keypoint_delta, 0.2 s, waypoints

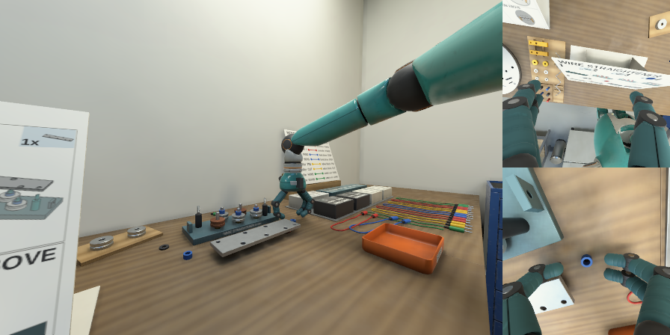R 135 182 539, 1 100 0, 93 -1 36, 54, tips 0 -39 131, 12 31 131, -12 31 130. L -464 -176 8, 0 100 0, 75 0 66, 126, tips 0 75 145, 12 -74 147, -12 -74 147. Base. Head -41 2. Camera 200, 0 4 100, 100 0 0

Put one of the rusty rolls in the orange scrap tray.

R494456500506500502494500498t500507498i500500500m500500500 L500500500 B500500500 E501500
